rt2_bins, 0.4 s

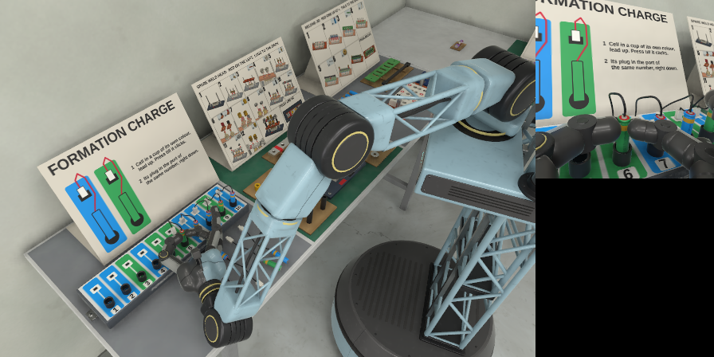R 686 444 81, 78 -63 1, -63 -78 2, 5, tips 0 -16 158, 30 94 176, 0 13 161, -30 94 176. Base. Camera 245 956 915, 27 -66 -70, -92 -38 1

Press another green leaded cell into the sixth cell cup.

0 128 128 125 128 128 128 255 128 128 128 128 128 128 128 128 128 128 128 128 128 128 128
